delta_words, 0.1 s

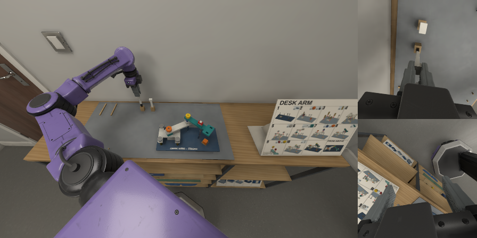R 468 316 21, 0 100 0, -64 0 -77, 94. L -246 461 560, 0 100 0, -4 0 -100, 13. Base. Head 34 52. Camera 618, 0 78 62, 100 0 0

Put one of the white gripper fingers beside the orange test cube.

R right 0 L up 13 tipaway 0 close 13
